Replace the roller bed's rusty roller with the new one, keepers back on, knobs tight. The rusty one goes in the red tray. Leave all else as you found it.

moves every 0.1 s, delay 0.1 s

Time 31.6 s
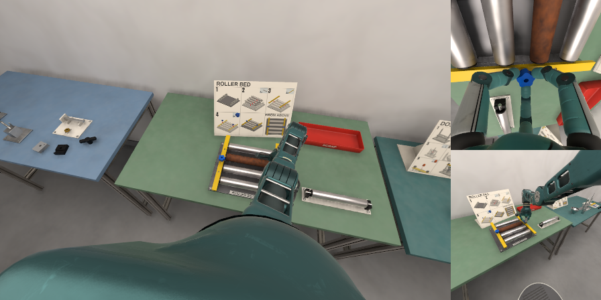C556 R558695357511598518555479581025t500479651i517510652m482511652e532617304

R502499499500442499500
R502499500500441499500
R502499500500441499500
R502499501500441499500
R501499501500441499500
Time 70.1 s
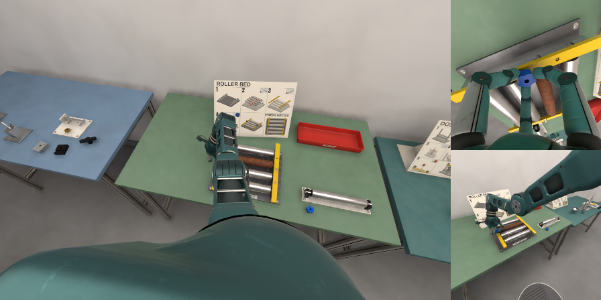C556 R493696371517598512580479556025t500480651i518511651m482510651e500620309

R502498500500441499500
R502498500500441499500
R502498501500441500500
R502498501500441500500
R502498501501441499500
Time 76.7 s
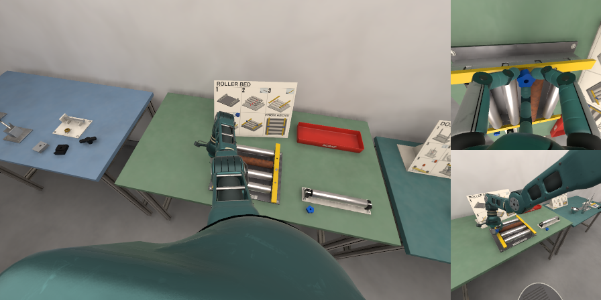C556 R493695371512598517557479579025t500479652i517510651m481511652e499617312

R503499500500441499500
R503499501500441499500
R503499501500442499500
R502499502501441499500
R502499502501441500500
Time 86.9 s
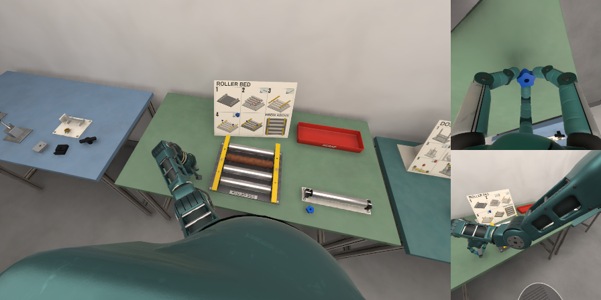C556 R449704351484599501404485477026t500479653i519511653m481511652e476632289

R494519496495505502500m512496495
R499516498i487492494m512496495
R500509500m512496495
R500504500500500500500m512496495
Rm512496495
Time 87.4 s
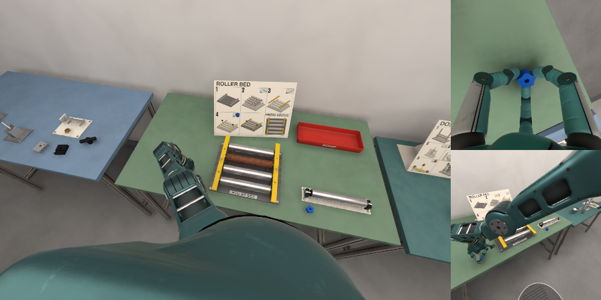C556 R446711350481598495403481486027t500479653i519511653m481511652e469621300

Rm512496495
Rm512496495
R500502500500500500500t500505498i492495496m507498497
Rt500501500i498499500m501500500
Rt500499500i501500500m499500500
R500502500500501500500t500498500i501501500m499501500
R500501500t500498500i501501500m498501500
Rt500497500i502501500m498501500
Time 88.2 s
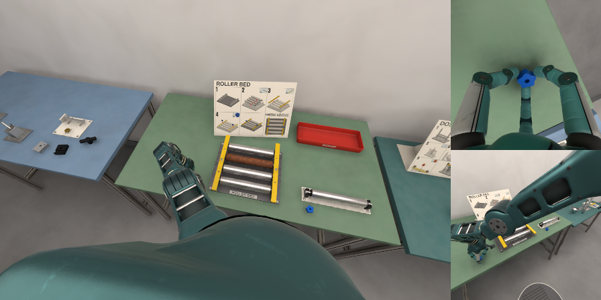C556 R446711350481598496403481487030t500477653i521512653m480512652e469620301

R501497499t500492500i506504499m494504500
R501491499t500485499i510506499m489506500
R502485500501504501500t500483499i514508499m485509500
R504480502505513502500t500488500m489506500
R507477502508521503500
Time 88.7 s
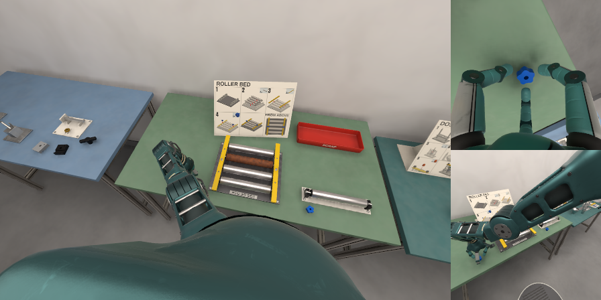C556 R446708350481598497402480489054t500464652i530517652m470517652e472624297

R511480502512531507500t500499500
R515484503515540511500
R517487504515544516500
R517487505514544520500
R517488506512544524500
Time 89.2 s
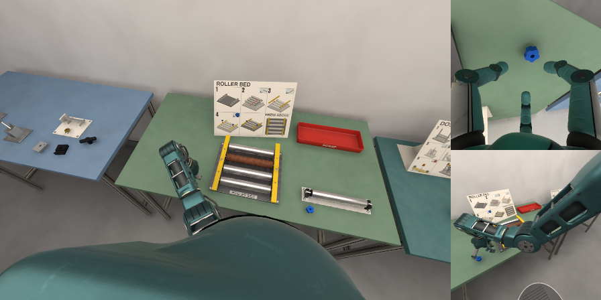C556 R452697353474591534417462541067t500458652i536521652m464521652e483638282

R516489507510542527500
R517490507506540530500
R518490507503538532500
R518491508500537533500
R518492508496537534500
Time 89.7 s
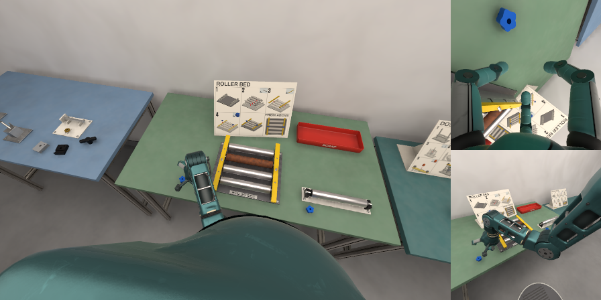C556 R461691358475569568496429571067t500458652i537521652m464521652e495645269

R518494508493535535500
R517495508491534535500
R517497509489535534500
R517499509488535534500
R518500509486535532500
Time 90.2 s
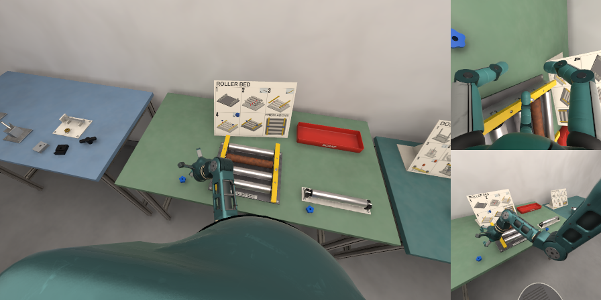C556 R471687363481565574578465551067t500458652i537521652m464521652e501647263

R517501509482535529500
R516502509478536525500
R515503509474536521500
R513504509470536516500
R513504509468536512500
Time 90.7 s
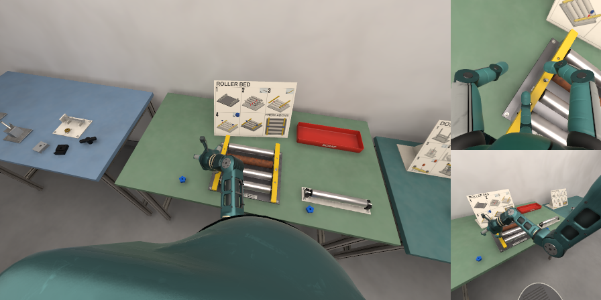C556 R481689367490583555597520487067t500458652i537521652m464521652e502646267

R513504509469538508500
R513505509471540505500
R512505508478541502500
R512505507485539500500
R509504505492528499500
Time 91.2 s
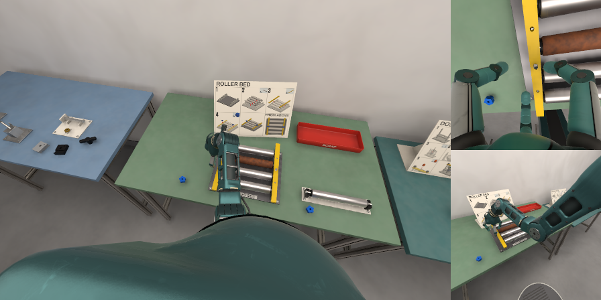C556 R489692371500600508557506418067t500458652i537521652m464521652e501639286

R505503502497517499500
R502501500500508499500
R500500499500502500500
R500500500
hold
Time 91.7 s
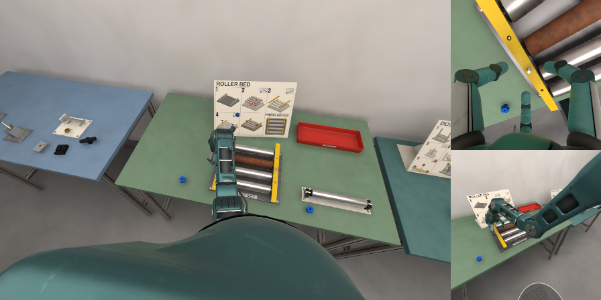C556 R491693372502600500530499405067t500458652i537521652m464521652e499637289

R500501500t500502500i498499500m502499500
R500505500t500507500i494496500m506496500
R500509499t500511500i490494500m510494500
R500511500t500511500i490494500m510494500
R500512500t500511500i490494500m510494500
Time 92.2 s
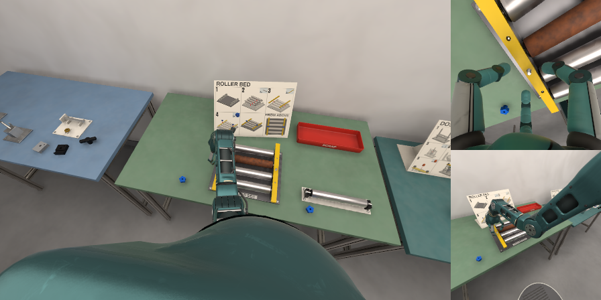C556 R491695372501600500531499405056t500464652i532518652m468518652e500637289

R500512500t500511500i490494500m510494500
R501511500500500499500t500503499i496498499m504498499
R501507500t500501500i499500500m501500500
R500502500i499500500m501500500
Rt500504500i495497499m505497499
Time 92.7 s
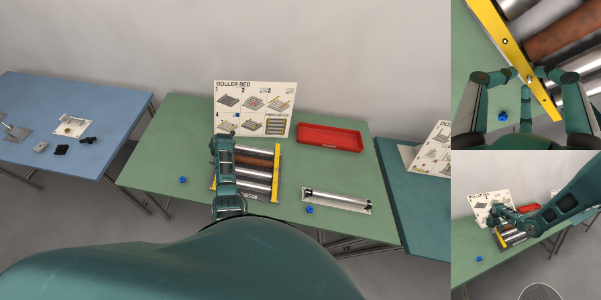C556 R492701372502600500531499405033t500475652i522513652m479512652e499636290

Rt500508498i491495497m509495497
R500497500t500506498m507496497
R500494500m506496498
R500490500i491495497
R500487500t500504499i492495497m505497498
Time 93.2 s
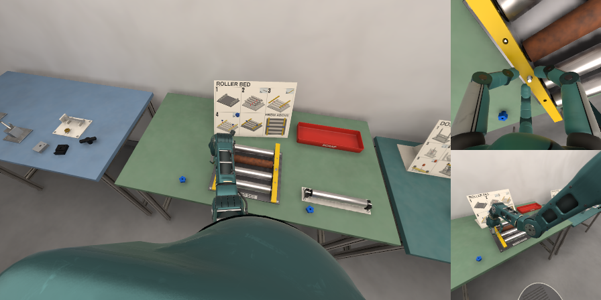C556 R491700372502600500531499405027t500479651i521512652m482510651e499636290

R500484500
R500485500
R500490500t500505498i490494496m506496497
Rm507496497
Rt500506497i489494495m508496496
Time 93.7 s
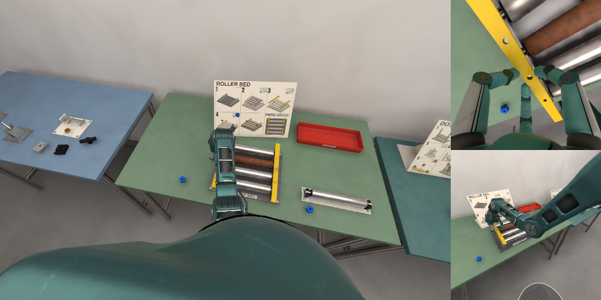C556 R491693372502600500531499405027t500480652i521512652m483510651e499637289

Rt500505498
R499500500
R488498499500498499500
R476498497500495498500
R467502497500493498500
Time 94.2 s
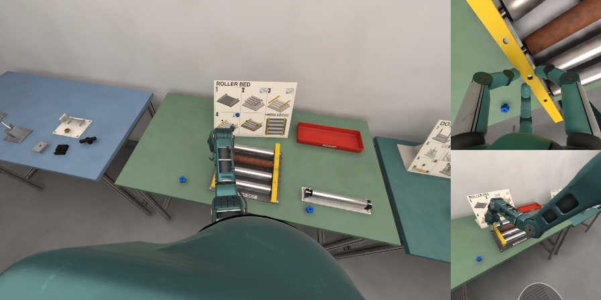C556 R489692372503600500532499405025t500481651i521512653m484509650e498636290

R463509496499492497500
R465517497499492497500
R468523498500493498500
R474525497500495499500
R480525497500496499500
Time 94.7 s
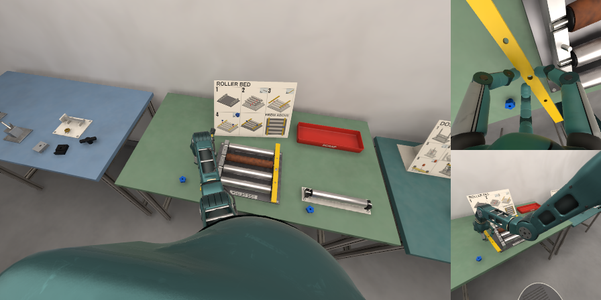C556 R471699370508600499544496411025t500481651i521512653m484509650e491635291

R488523499
R495521499500499500500
R499516500
R500511500
R500505500
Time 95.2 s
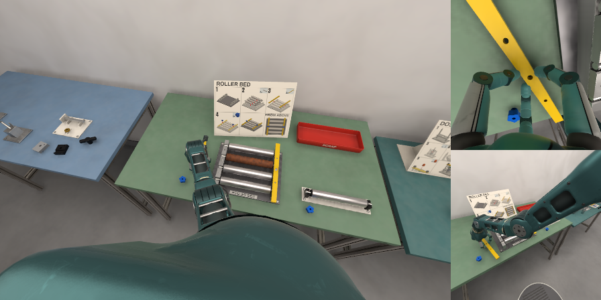C556 R465711369509600499548494412025t500481651i521512653m484509650e487631295

hold
hold
Rt500502499i490494496m504497498
Rt500493500i499500498m496503500
Rt500482502i510506500m485509502
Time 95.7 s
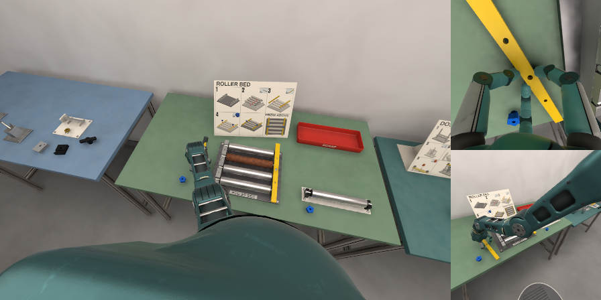C556 R465713369509600499548495412025t500481651i521512653m484509650e487631295

R500498501500501500500t500478502i514508500m481511502
R500492500t500480501i515509500m482510501
R501486500500498500500t500486500i509505500m490506500
R508478499501489500500t500496500m496502500
R516473497503478501500t500501500
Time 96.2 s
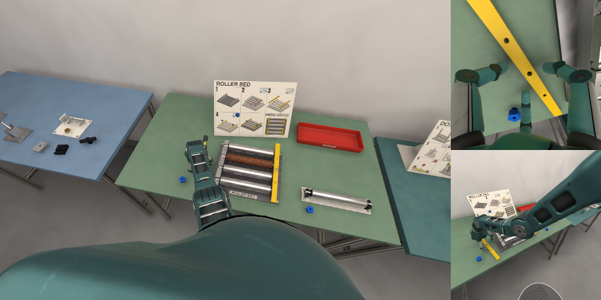C556 R465709370509600500548495413067t500457652i536521652m464521652e487632294

R523473495509468502500t500503500
R527475494515461502500
R527478494522460499500
R527479495527460496500t500501500
R527480494528460490500
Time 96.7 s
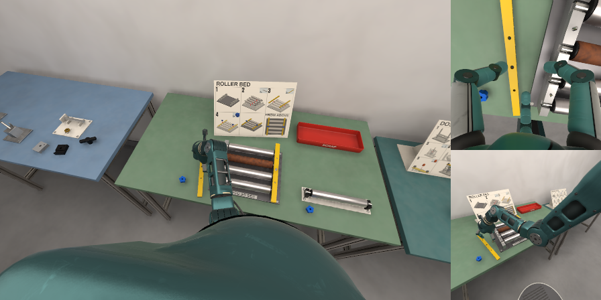C556 R477695368502597526589511456068t500457652i537521652m464521652e498642279

R528480495527461484500
R529481495524462477500
R531481496521464471500
R531483496517466466500
R531485496512468462500
